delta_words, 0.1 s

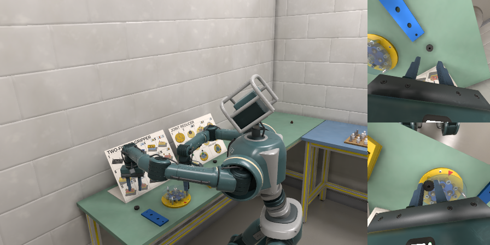R -32 794 1335, 1 100 0, -20 0 -98, 26. L -291 741 1258, 0 100 0, -100 0 3, 42. Base. Camera 861, -2 31 95, 100 6 0

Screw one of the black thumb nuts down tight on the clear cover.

R near 1 cw 29 close 26 L right 0 B500500500
